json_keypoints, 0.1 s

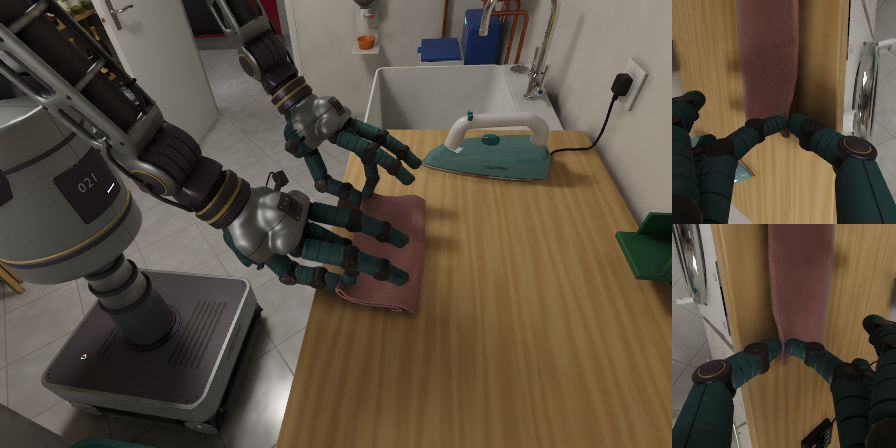R 819 -204 949, 60 11 -79, 80 -4 60, 3, tips 0 -18 230, 37 124 232, 0 13 233, -37 124 232. L 830 38 952, 57 -25 -78, -80 5 -60, 0, tips 0 19 230, 37 -124 232, 0 -9 229, -37 -124 232. Camera 934 -614 1489, -19 70 -69, 98 17 -9
{"right": {"points": [746.7, -217.3, 1044.5, 809.5, -203.7, 942.5, 828.0, -204.6, 956.4], "thumb": [0.0, -18.0, 230.4], "index": [36.8, 124.1, 232.3], "middle": [0.0, 13.4, 232.9], "ring": [-36.8, 124.1, 232.2]}, "left": {"points": [761.6, 67.1, 1045.8, 822.4, 38.0, 946.0, 838.4, 37.1, 958.0], "thumb": [0.0, 18.7, 230.0], "index": [36.8, -123.8, 232.2], "middle": [0.0, -9.4, 229.1], "ring": [-36.8, -124.2, 232.2]}}

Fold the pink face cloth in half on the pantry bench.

{"right": {"points": [737.4, -217.1, 1038.5, 802.6, -203.3, 938.2, 818.4, -204.1, 950.4], "thumb": [0.0, -17.0, 229.9], "index": [36.9, 140.7, 223.8], "middle": [0.0, 11.4, 231.9], "ring": [-36.9, 140.7, 223.7]}, "left": {"points": [752.9, 65.3, 1040.6, 814.6, 37.6, 941.0, 830.5, 36.5, 953.1], "thumb": [0.0, 2.2, 223.5], "index": [36.9, -123.6, 232.3], "middle": [0.0, 9.6, 221.2], "ring": [-36.9, -123.7, 232.2]}}
